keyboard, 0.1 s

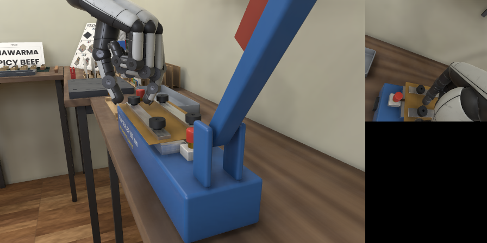R -90 103 485, -1 100 0, 100 1 -7, 17, tips 22 39 177, 22 94 179, 9 61 105, -14 57 94, -30 55 85. Base. Camera 205, 0 31 95, 100 0 0

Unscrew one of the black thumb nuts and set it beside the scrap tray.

> d1 s1 e8
